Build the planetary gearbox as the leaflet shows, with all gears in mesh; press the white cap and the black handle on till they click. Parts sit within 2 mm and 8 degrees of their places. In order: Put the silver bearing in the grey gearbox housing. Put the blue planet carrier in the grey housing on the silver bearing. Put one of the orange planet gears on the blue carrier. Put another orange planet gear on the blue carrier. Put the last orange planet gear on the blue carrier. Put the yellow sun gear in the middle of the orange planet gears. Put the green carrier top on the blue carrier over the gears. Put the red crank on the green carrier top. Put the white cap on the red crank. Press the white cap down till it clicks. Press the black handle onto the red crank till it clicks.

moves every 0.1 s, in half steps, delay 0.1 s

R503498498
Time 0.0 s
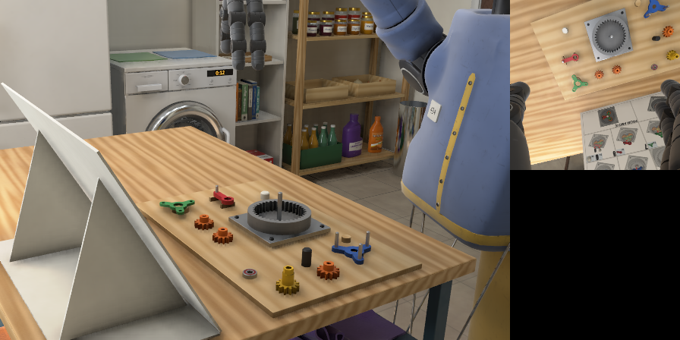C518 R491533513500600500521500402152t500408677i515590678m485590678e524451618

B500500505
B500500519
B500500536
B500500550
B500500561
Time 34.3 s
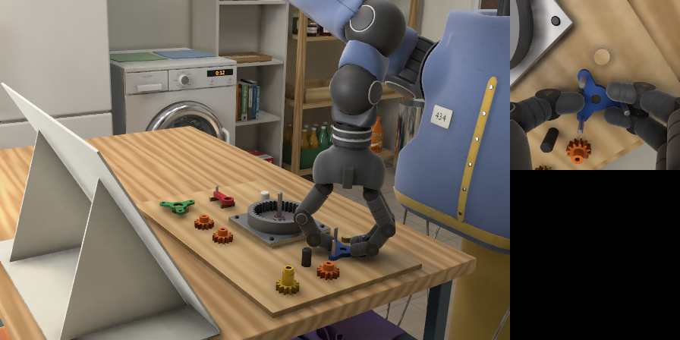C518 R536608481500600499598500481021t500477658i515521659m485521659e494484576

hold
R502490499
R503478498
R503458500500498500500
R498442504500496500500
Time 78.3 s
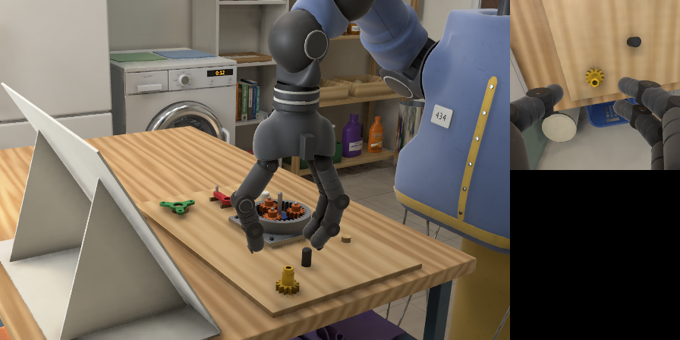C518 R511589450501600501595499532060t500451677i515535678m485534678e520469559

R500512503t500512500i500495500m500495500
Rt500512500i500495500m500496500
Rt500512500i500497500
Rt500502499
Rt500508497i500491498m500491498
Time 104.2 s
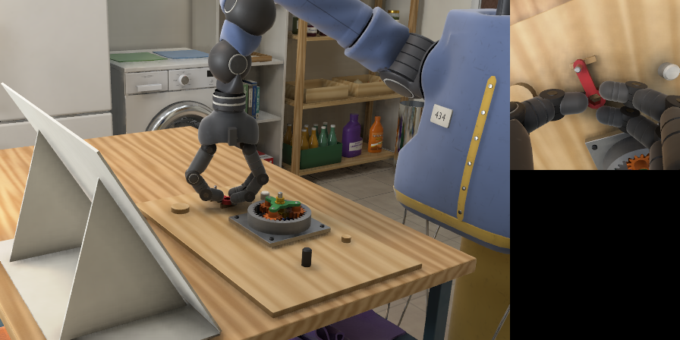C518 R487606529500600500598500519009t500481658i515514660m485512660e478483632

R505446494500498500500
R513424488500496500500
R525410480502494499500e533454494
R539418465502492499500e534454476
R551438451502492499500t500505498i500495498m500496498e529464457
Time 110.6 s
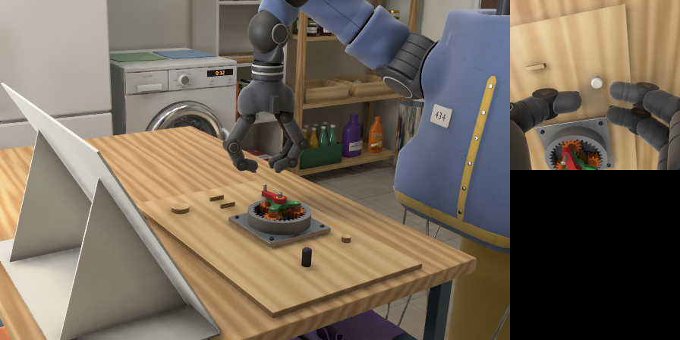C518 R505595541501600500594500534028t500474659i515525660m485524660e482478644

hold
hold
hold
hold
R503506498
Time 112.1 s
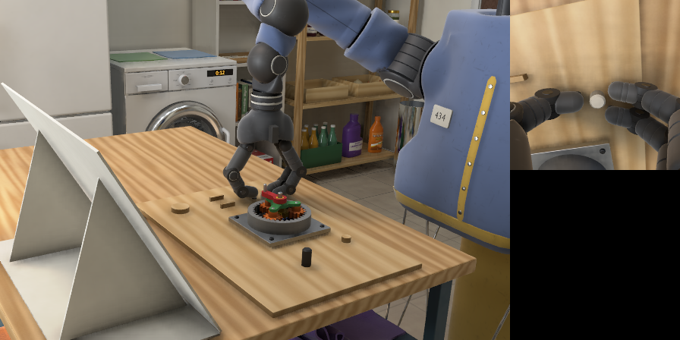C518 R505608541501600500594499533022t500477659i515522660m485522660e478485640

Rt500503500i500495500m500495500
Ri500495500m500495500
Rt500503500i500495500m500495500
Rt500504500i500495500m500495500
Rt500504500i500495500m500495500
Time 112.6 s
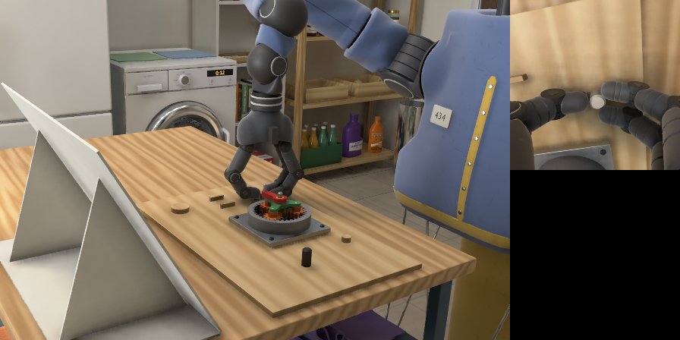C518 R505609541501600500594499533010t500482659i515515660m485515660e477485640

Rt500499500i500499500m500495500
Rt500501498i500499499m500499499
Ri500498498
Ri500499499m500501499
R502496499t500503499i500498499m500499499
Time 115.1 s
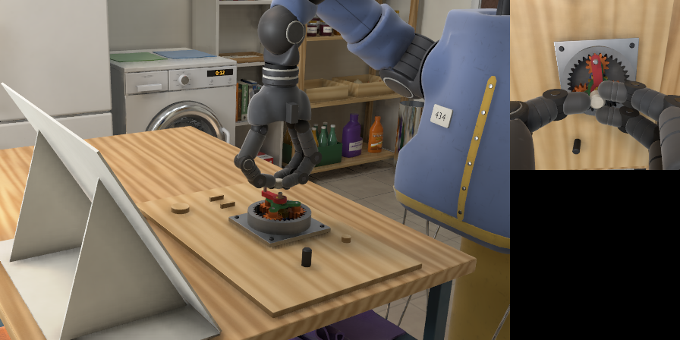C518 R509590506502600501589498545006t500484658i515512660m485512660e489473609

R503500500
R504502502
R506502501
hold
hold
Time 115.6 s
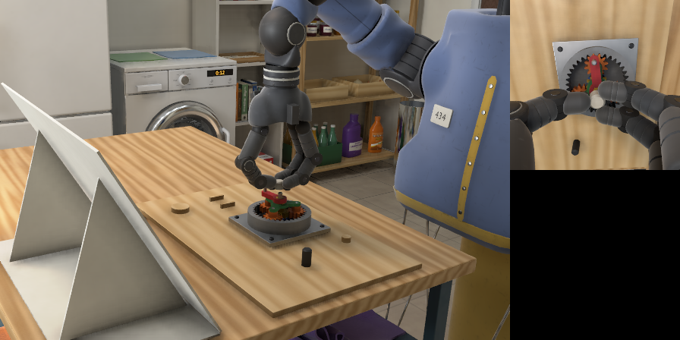C518 R510590506501600501589498545006t500484658i515512660m485512660e488473609

hold
R504500499
R504500499500500503500
R504502499
R504502499
R504504499
R502502499
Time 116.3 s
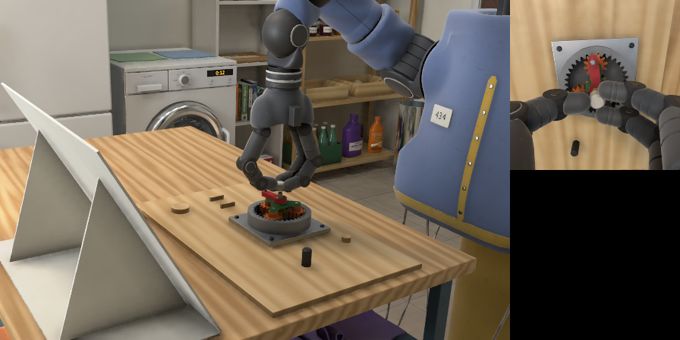C518 R510591506500600500589500545006t500484658i515512660m485512660e488473609

R502502499
hold
R504502499
hold
R502502499
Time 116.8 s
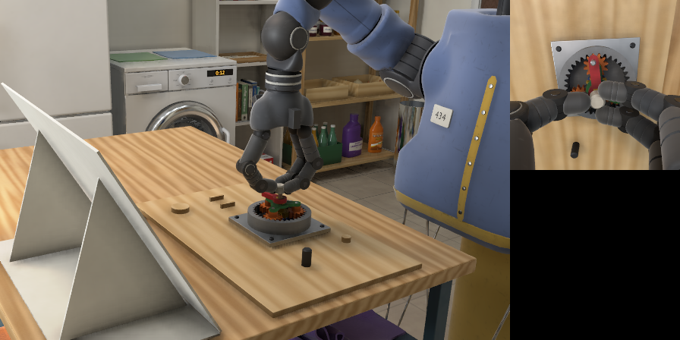C518 R510593506500600500589499545006t500484658i515512660m485512660e488474608

R502504499
R503506500
R503506500
hold
R502500499
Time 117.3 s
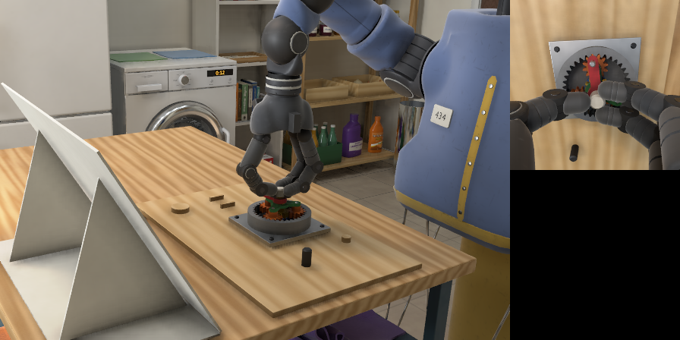C518 R510594506500600500589499545006t500484658i515512660m485511660e487475608

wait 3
Rt500501500i500499500m500499500
Rt500499500i500499500m500499500
Rt500498500i500502500m500502500
Rt500497500i500503500m500503500
Rt500496500i500504500m500505500
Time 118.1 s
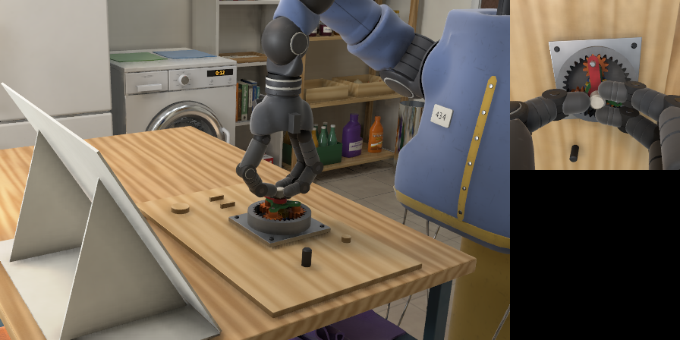C518 R510594506500600500589500545007t500483659i515513660m485512660e487475608

Rt500495500i500507500m500508500
Rt500497500i500507500m500508500
Ri500504500m500505500
hold
hold
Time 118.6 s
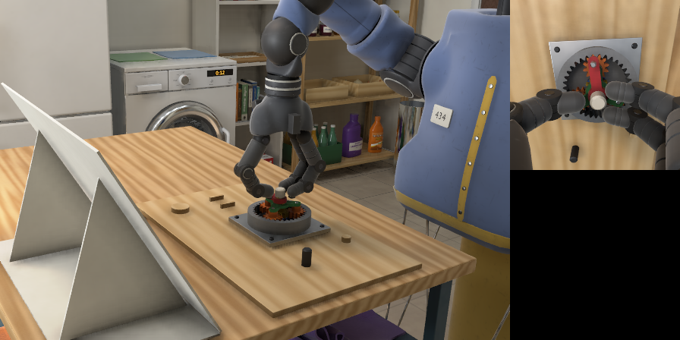C518 R510594506500600500589500545020t500478659i515521660m485521660e487475608

R504494499m500499500
R504490499
R502486499
R502486499
R502486499
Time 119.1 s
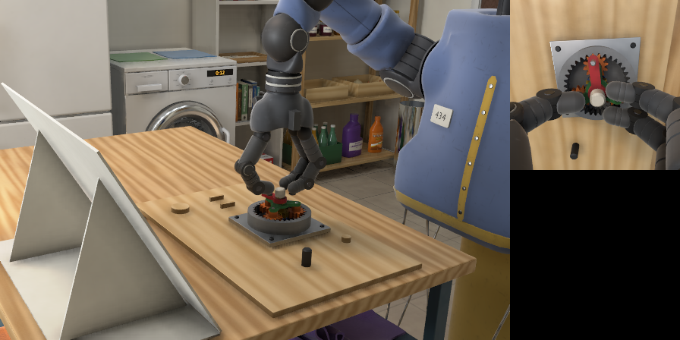C518 R510592506500600500589500545020t500478659i515521660m485520660e488474608

R502486499
R503486500
R503488500
R506490501t500505500i500495500m500496501
R510492503
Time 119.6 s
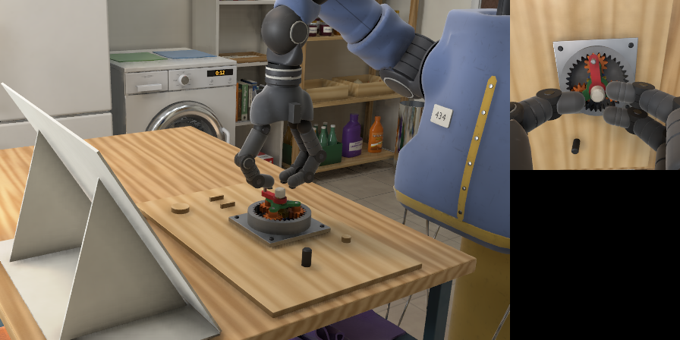C518 R510589506500600500589500545019t500478659i515520660m485520660e489473609

R512496503i500495500m500495500
R512498503t500504500i500495500m500495500
R510500503i500495500m500495500
R507502503t500503500i500495500m500495500
R506504501t500504500i500495500m500495500
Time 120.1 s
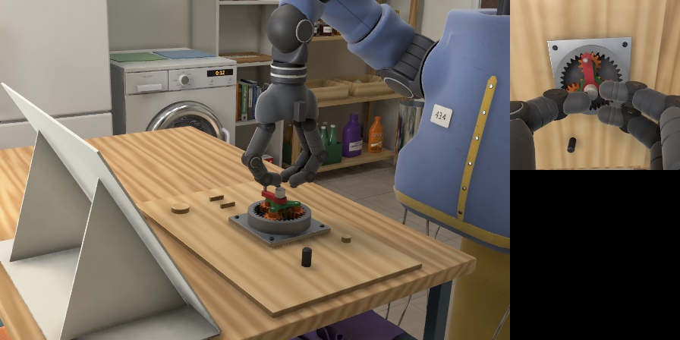C518 R512589507500600500589500545006t500484659i515513660m485513660e489473610

R503504500t500504500i500495500m500495500
R503504500t500504500i500496500m500496500
R503504500t500504500
R503504498t500501499i500498499m500498499
R503504498t500505496i500495497m500495497
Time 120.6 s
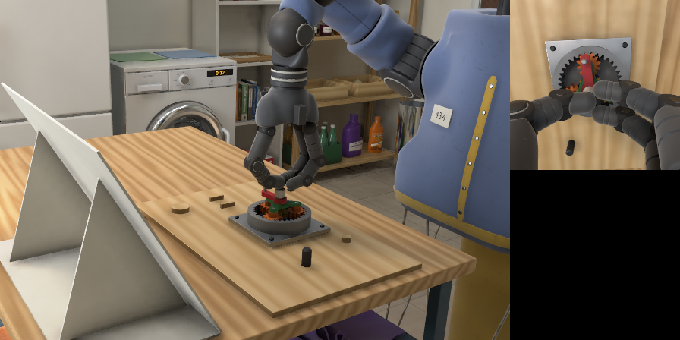C518 R512591507500600500589500545000t500490659i515507660m485507660e488473609

R503504498t500509494i500491495m500491495
R503504500t500512492i500489493m500489493
R503504500i500491495m500491495
R504504502t500510494
R506506501
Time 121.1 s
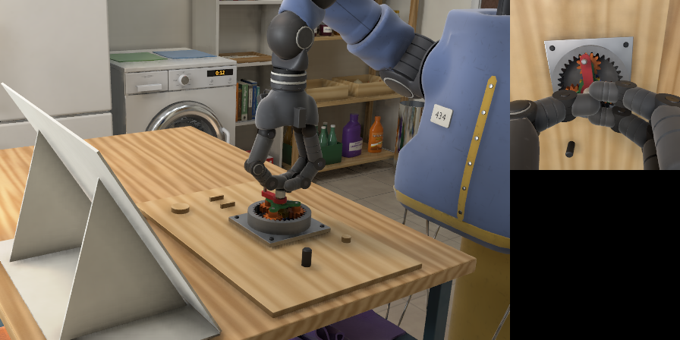C518 R512592507500600500589500545000t500494655i515503658m485503658e488474609

R503508500
R503508500t500509496
R503496500
Rt500509496
Rt500508496i500494497m500494497
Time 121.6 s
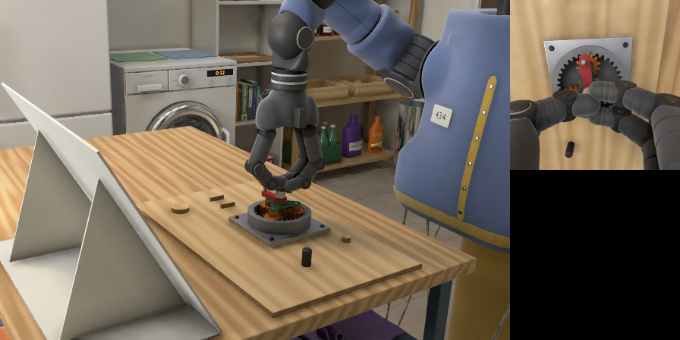C518 R512592507500600500589500545000t500494655i515503658m485503658e487474609

Rt500506497i500495497m500495497
hold
Ri500495497m500495497
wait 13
R502488499
R504476495t500502498i500499498m500499498
R506466478500498500500t500492502i500509501m500509501
R512468455500494500500t500484502i500511500m500511500
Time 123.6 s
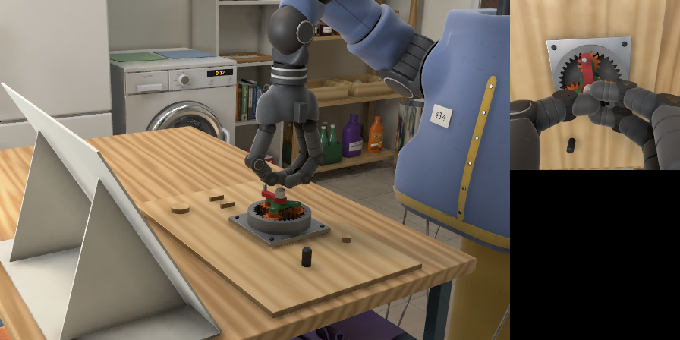C518 R512589506500600500589500545000t500494656i515504658m485504658e488473609

R517478424500492500500t500483503i500517502m500517502
R522492403500492500500t500488502i500514502m500513502e531498413
R523498395498490501500
R524502396498488501500t500498500
R521514406498490501500i500501500m500502500
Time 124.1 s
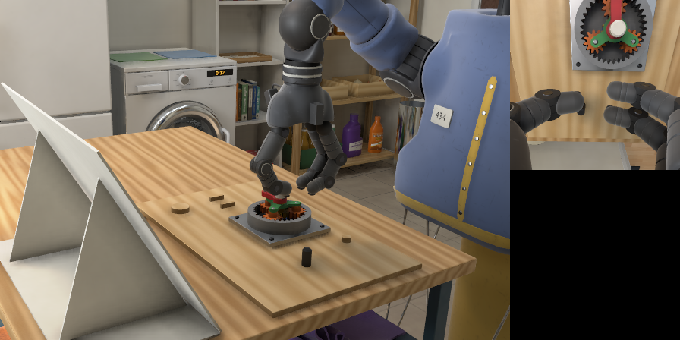C518 R517586481501600501584499554024t500476659i515523660m485522660e498472586

R516530422498494501500
R508542450498496501500
R504546475498496501500e498526470
R501536492
R503522498
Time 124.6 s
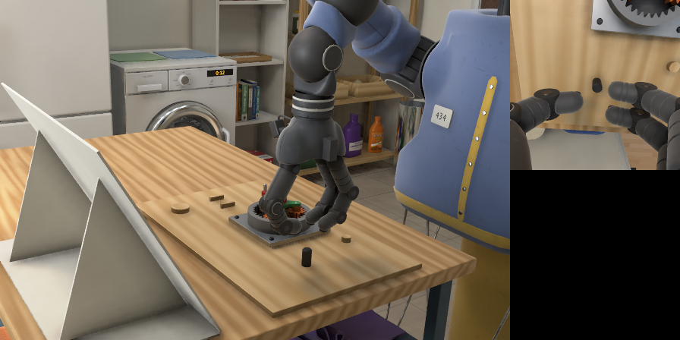C518 R519595469501600501582499557025t500475658i515523660m485523660e500477574

R503510500
hold
hold
R503504500
R503512500
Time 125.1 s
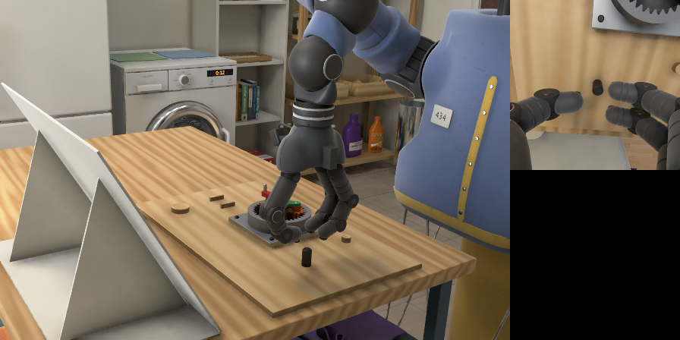C518 R519597469500600500582500557025t500475658i515523660m485523660e499479573

R503522500
R503526500
R502526499
R502522499
R503516500
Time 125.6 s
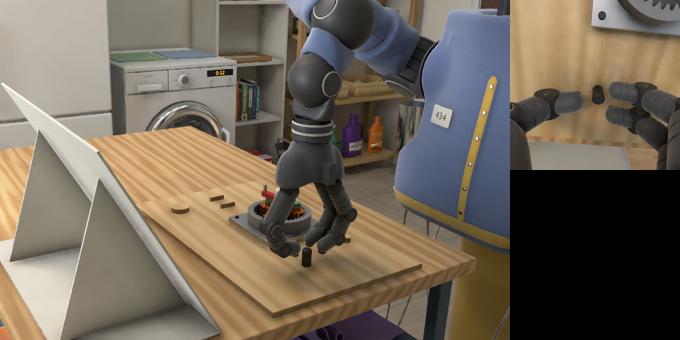C518 R519604469500600500582499557025t500475658i515523660m485523660e498482572

R501510502t500505500i500496500m500496500
R501506502t500506500i500495500m500495500
R503504500i500495500m500495500
Rt500503500i500495500m500495500
Rt500502500i500495500m500495500
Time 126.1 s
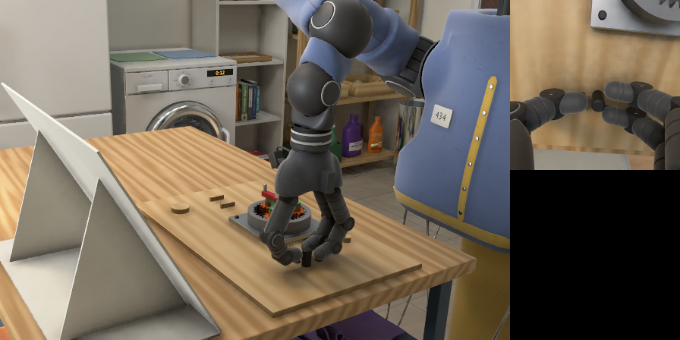C518 R519607470500600500582500557015t500481658i515518660m485518660e496484572

Rt500503500i500495500m500495500
Rt500503500i500495500m500495500
Rt500504500i500495500m500495500
Rt500504500i500495500m500495500
Rt500501500i500495500m500495500
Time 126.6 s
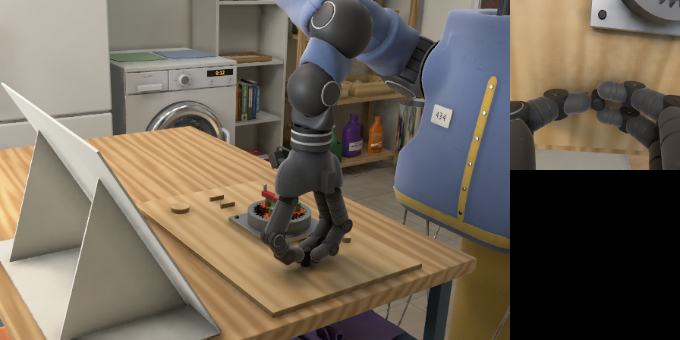C518 R519607470500600500582500557004t500485659i515511660m485512660e496484572

Rt500500499i500499499m500499499
hold
hold
R502490499t500503499i500498499m500498499
R503478500
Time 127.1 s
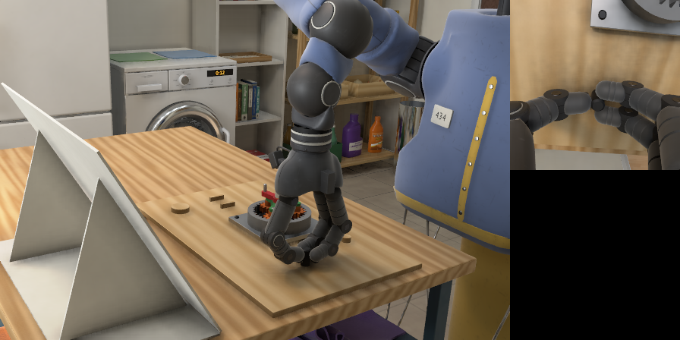C518 R519606470500600500582500557003t500485658i515510660m485511660e497484572

R503460500500494500500
R502446503500488500500
R498424511500478500500e524450523
R495408523500468500500
R491408549500458500500
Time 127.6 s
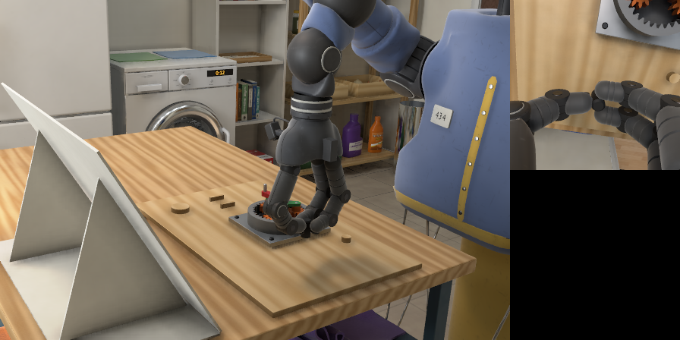C518 R518592471500600500574500567001t500486658i515509660m485510660e500477576

R481426573502452499500
R474450590502448499500
R471472600503446500500e495460592
R471486604503448500500e495468592
R472492601503452500500e492476592
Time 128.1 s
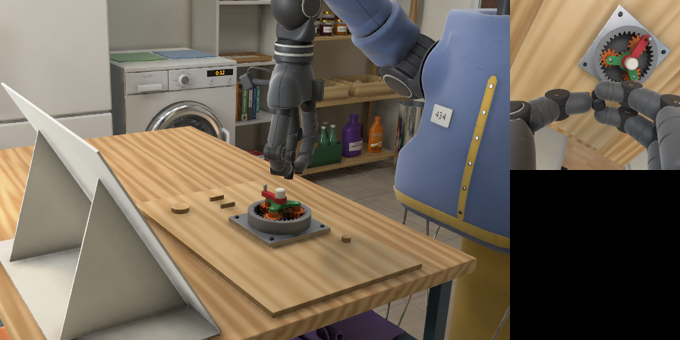C518 R511578496500600500532500595001t500486658i515509660m485510660e501460603

R474502590502460499500e487490581
R475512575502468499500e487498564
R481526548503478500500
R490536524503486500500
R497534507
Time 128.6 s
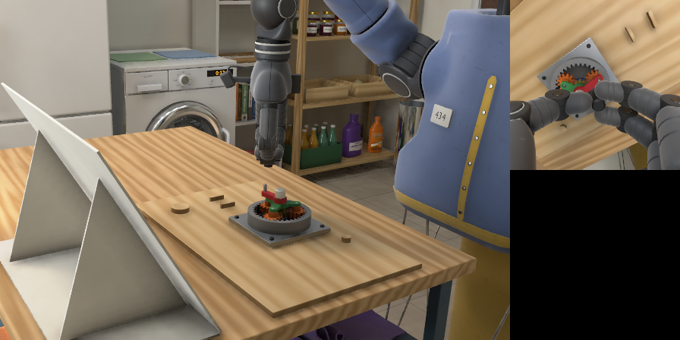C518 R505582513500600501507499600001t500486658i515509660m485510660e498459617

R500524500
R502510499
R503502500
hold
R503498500500498500500
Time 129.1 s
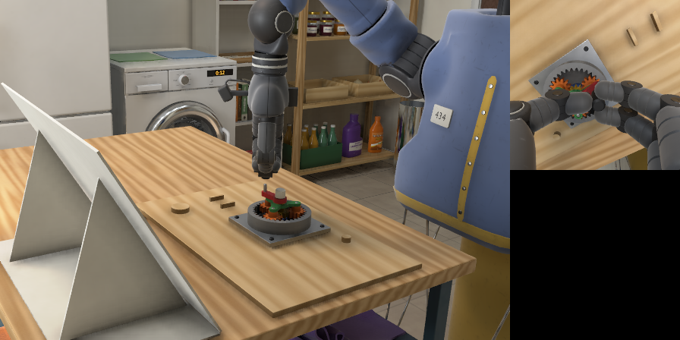C518 R504587514500600501505499600001t500486658i515509660m485510660e496462617

hold
hold
hold
R502500499503500498500
R502504499507500495500
R502508499
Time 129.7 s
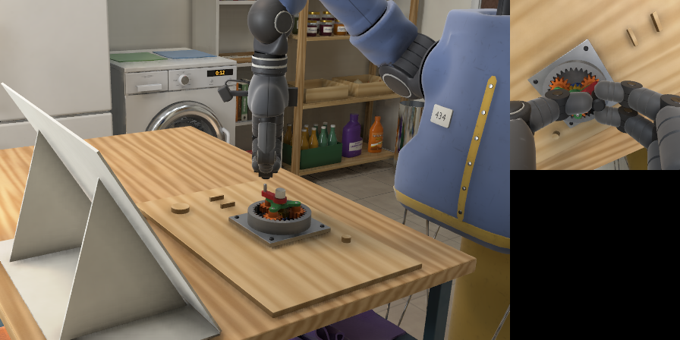C518 R504587514502600503504497600001t500486658i515509660m485510660e496462615

R502508499
R502504499
R504502499
R504500499
R503500498
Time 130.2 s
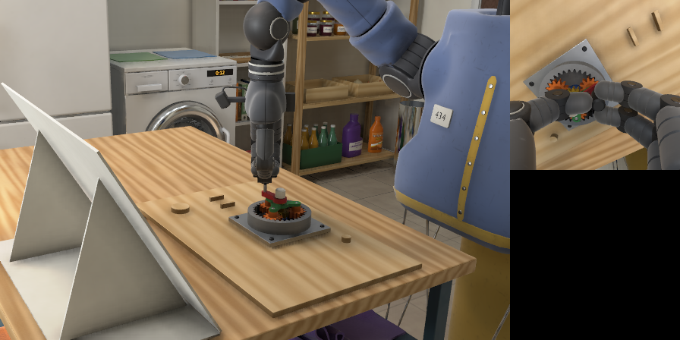C518 R504589514503600504504496600001t500486658i515509660m485510660e495463614

R502500499
R503502500
R503504500
R502508499
R502508499
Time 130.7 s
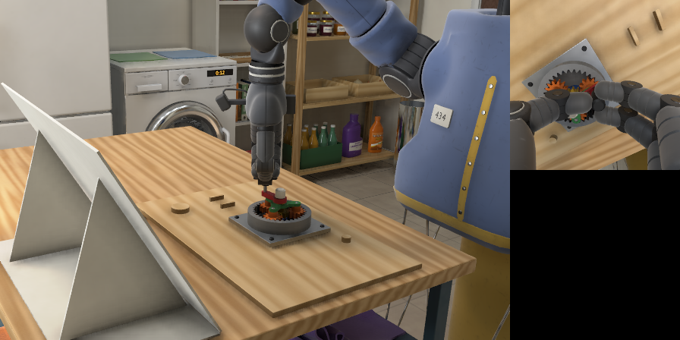C518 R504590514503600504504496600001t500486658i515509660m485510660e495464614

R503506498
R504504499
R503504500
hold
hold
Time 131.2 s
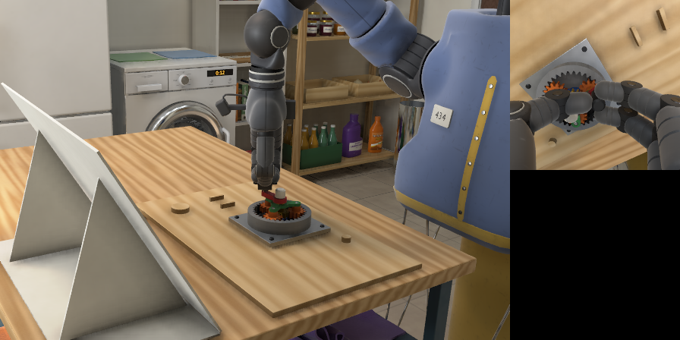C518 R504592514503600504504496600001t500486658i515509660m485510660e494465613

hold
hold
R504500499
R504502499
R502502499
R502502499
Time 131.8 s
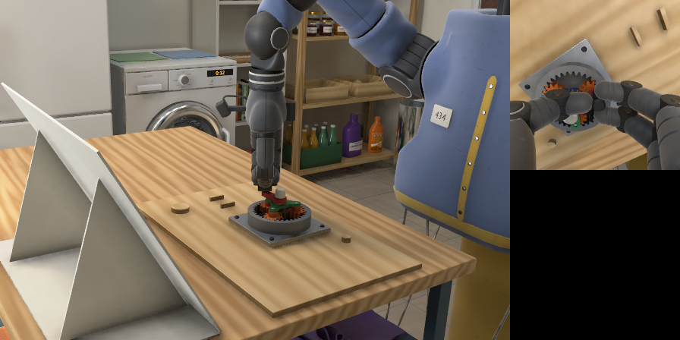C518 R504593514503600504504496600000t500487658i515508659m485509660e494465613

hold
R503502500
R503502500
R503502500
R503502498
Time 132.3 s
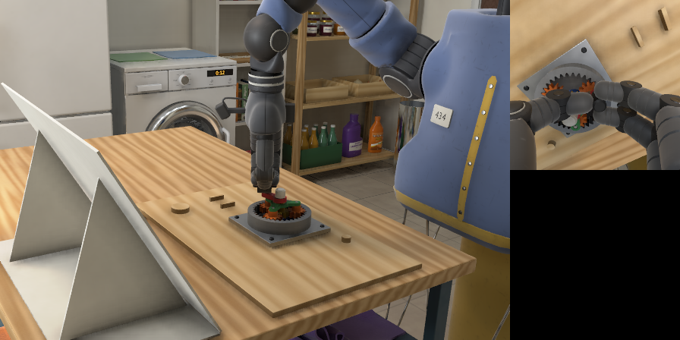C518 R504594514503600504504496600000t500487658i515508659m485509660e493466613

R503502498
hold
hold
R503500500t500499500i500501500m500500501
R503498500t500495501i500506501m500506501
R504496499t500490501i500512501m500512501
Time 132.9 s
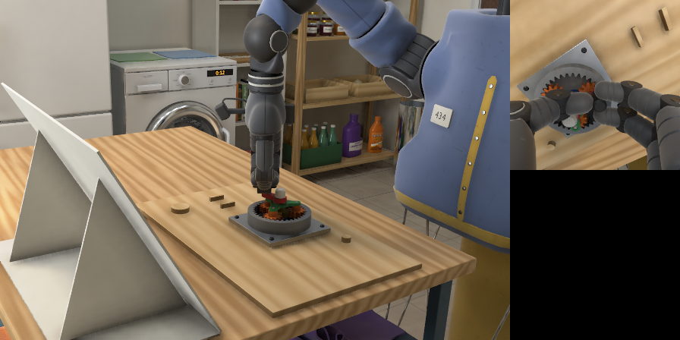C518 R504594514503600504504496600000t500486658i515509659m485509660e493466613

Rt500490501i500512500m500512500
R502494499i500512500m500512500
R502492499i500506500m500506500
R503486500m500503500
R503478500t500498500i500502500m500501500
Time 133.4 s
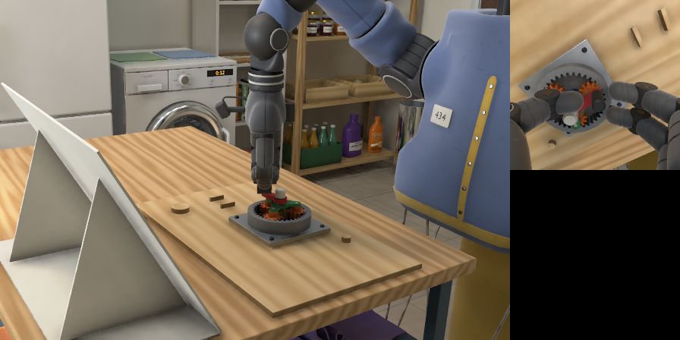C518 R504593513503600504504496600025t500476659i515523660m485524660e493465613

R504460499t500490500i500510500m500509500
R507446500498500501500t500486506i500518511m500518511
R515432504497500502500t500479516i500523518m500524518
R525430511t500481516i500518515e525466531
R541446522497500502500t500487511e523470535
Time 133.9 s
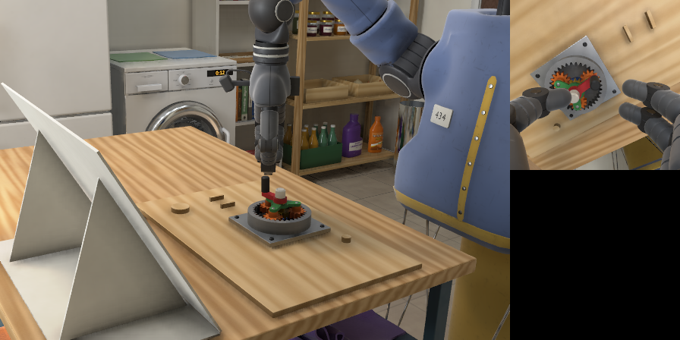C518 R506580514502600502504498600064t500458670i515545674m485545674e497460618

R551466530i500503502m500503502
R551482530498500501500t500498501
R544494523498500501500
R532498517
R521498512
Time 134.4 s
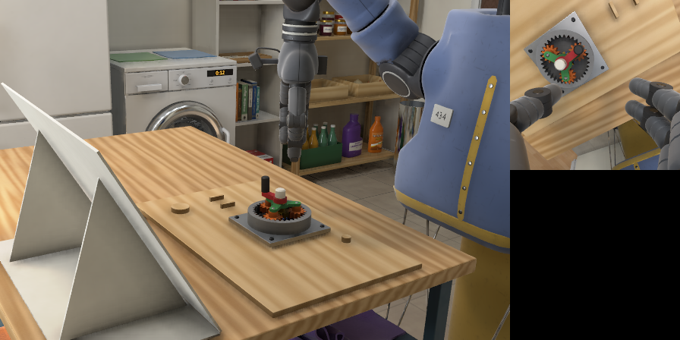C518 R518574521500600500504500600080t500448677i515550678m485550678e501455626

R511498505
R506498501
hold
hold
hold
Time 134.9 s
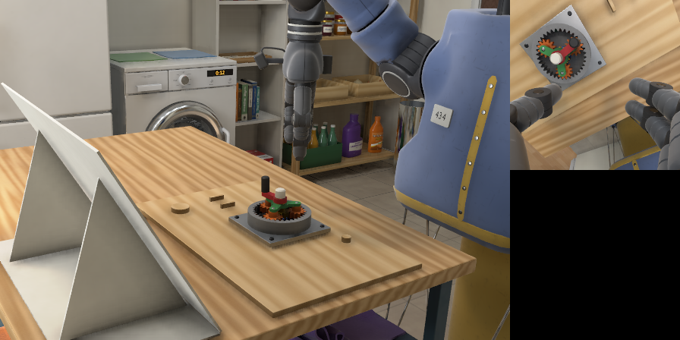C518 R519574522500600500504500600080t500448677i515550678m485550678e501455627

hold
hold
hold
hold
hold
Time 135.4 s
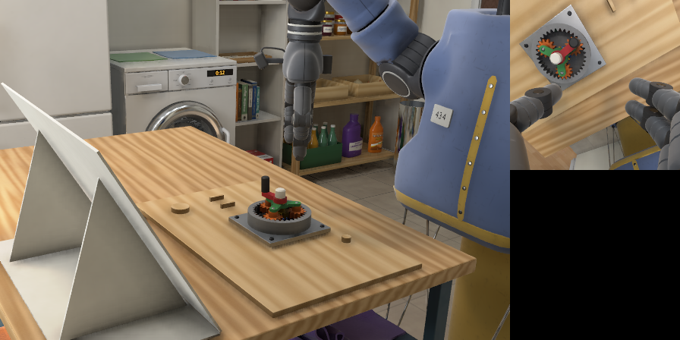C518 R519574522500600500504500600080t500448677i515550678m485550678e501455627

done
